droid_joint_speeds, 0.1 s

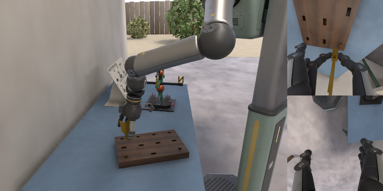R joints 133 61 -130 114 -82 17 97, 459 -371 454, 0 0 -100, 76 65 0, 126, tips 0 -75 145, 23 74 147, 0 74 147, -23 74 147. L joints 124 135 -141 105 -60 -32 35, 202 595 135, 12 13 -98, -91 42 -6, 10, tips 0 14 145, 23 -81 144, 0 -13 146, -23 -78 145. Torso joints 900. Base. Camera -438 1051 609, 71 -60 -36, -65 -76 -2

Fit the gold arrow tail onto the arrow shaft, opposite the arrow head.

[0.01, 0.01, 0.00, 0.01, -0.01, 0.00, 0.00, 0.00, 0.000, 0.000, 0.000, 0.000, 0.000, 0.000, 0.000, 0.000, 0.000, 0.000, 0.000, 0.000, 0.15, -0.20, 0.02, 0.11, -0.57, 0.22, 0.82, 1.00, 0.000, 0.000, 0.000, 0.000, 0.000, 0.000, 0.000, 0.000, 0.000, 0.000, 0.000, 0.000, 0.000, 0.000, 0.000, 0.00]
